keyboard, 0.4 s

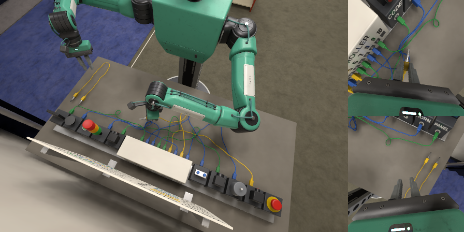R -421 632 545, 7 97 -24, -97 1 -23, 21. L -112 708 307, -27 96 -4, -15 0 99, 14. Base. Camera 819, 2 91 40, 100 -2 0

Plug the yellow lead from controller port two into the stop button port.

L> d93 f2 s41 q10 x14
